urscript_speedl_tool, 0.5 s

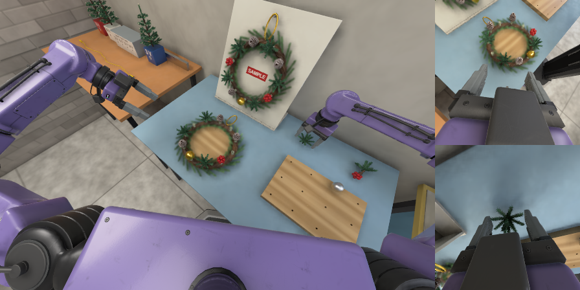R 391 534 351, -1 100 0, 65 0 -76, 71. L -239 365 380, 70 71 -7, -10 -1 -100, 84. Base. Camera 571, 0 86 52, 100 0 0

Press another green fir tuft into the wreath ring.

speedl(in_tool([-0.031, -0.002, -0.140, 0.00, 0.00, -0.05]), a=5) # right
rq_move(83) # right
speedl(in_tool([0.000, 0.000, 0.000, 0.00, 0.00, 0.00]), a=5) # left
rq_move(27) # left
set_base([0.000, 0.000, 0.000])
